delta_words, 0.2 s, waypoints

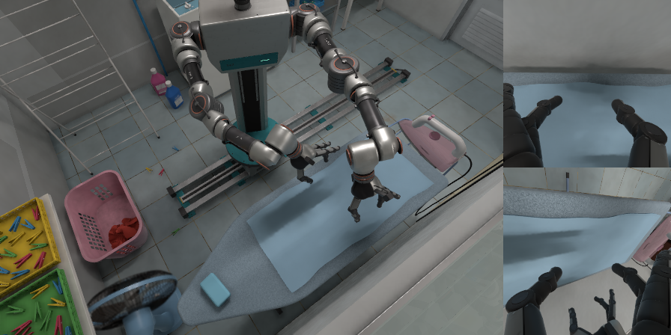R 182 908 474, 60 80 -7, 61 -40 68, 76, tips 0 -48 145, 23 101 131, 0 46 146, -23 101 131. L 330 903 311, 26 87 -43, -86 1 -50, 76, tips 0 48 145, 23 -102 129, 0 -46 147, -23 -102 129. Base. Camera 1913, -6 88 47, 100 7 0

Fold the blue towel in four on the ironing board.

R right 23 down 4 away 11 tipnear 4 cw 3 tipleft 9 open 1t500500500i500502498m500500500r500502498 L right 0 tipaway 0 open 1t500500500i500500500m500499500r500500500
